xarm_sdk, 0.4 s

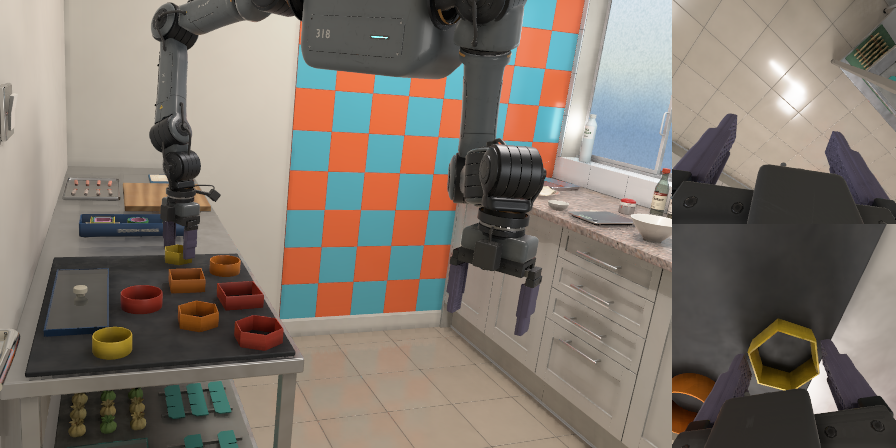R 143 -426 40, 0 0 -100, -9 -100 0, 75. L 274 421 190, 0 0 -100, 0 -100 0, 94. Base. Camera 1080 726 524, -78 -57 -26, -61 79 9
right.set_servo_cartesian([142.8, -426.3, 39.9, 179.7, -0.1, -5.3])
right.set_gripper_position(674)
left.set_servo_cartesian([273.8, 420.7, 190.2, -180.0, 0.0, 0.0])
left.set_gripper_position(850)
base.move(0.0, 0.0, 0.0)

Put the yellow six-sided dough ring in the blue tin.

right.set_servo_cartesian([142.8, -426.5, 39.9, 179.7, -0.1, -5.3])
right.set_gripper_position(661)
left.set_servo_cartesian([273.8, 420.6, 190.2, -180.0, 0.0, 0.0])
